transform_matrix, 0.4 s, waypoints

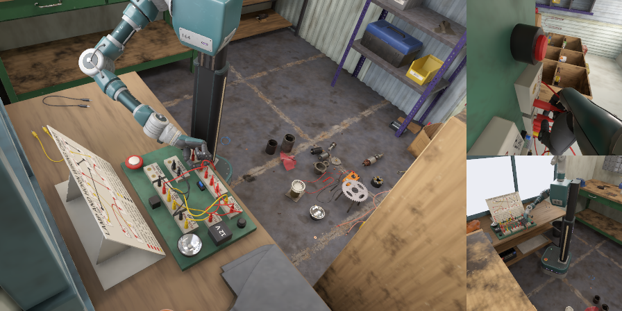R 398 233 841, 50 73 -47, -81 58 5, 0, tips 15 36 106, 19 55 108, 7 45 62, -10 43 56, -22 42 51. Base. Camera 1112 546 1791, -64 -19 -74, -43 89 14
matrix: -0.310 -0.811 0.496 0.398 -0.352 0.583 0.732 0.233 -0.883 0.052 -0.466 0.841; gripper: 0.000; thumb: 0.015 0.036 0.106; index: 0.019 0.055 0.108; middle: 0.007 0.045 0.062; ring: -0.010 0.043 0.056; little: -0.022 0.042 0.051
base: 0.000 0.000 0.000

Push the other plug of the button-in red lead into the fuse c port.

matrix: -0.311 -0.811 0.495 0.399 -0.354 0.583 0.731 0.232 -0.882 0.052 -0.469 0.832; thumb: 0.020 0.051 0.097; index: 0.022 0.041 0.099; little: -0.021 0.042 0.051
